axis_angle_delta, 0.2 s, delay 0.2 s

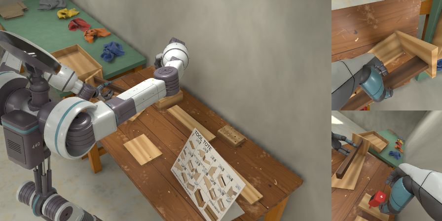R 918 -71 280, -2 -4 -100, 41 91 -5, 65, tips 21 15 153, 30 100 155, 6 100 155. L 737 232 168, 100 -6 0, 0 -3 100, 43, tips 21 -26 153, 29 -89 154, 5 -89 154. Base. Camera -608 -969 1500, 65 38 -66, 49 -87 -1

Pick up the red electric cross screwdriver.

right position: 0.0 0.0 -0.7; rotation: 0.02 -0.99 -0.12 0.2; gripper: 6.5; thumb: 0.0 0.0 0.0; middle: 0.0 0.0 0.0
left position: 0.0 0.0 0.0; rotation: 0.68 -0.73 -0.03 0.7; gripper: 2.8; thumb: 0.3 -4.8 -1.8; index: 0.0 3.3 -1.1; middle: 0.1 2.0 -0.7
base: 0.0 0.0 0.0
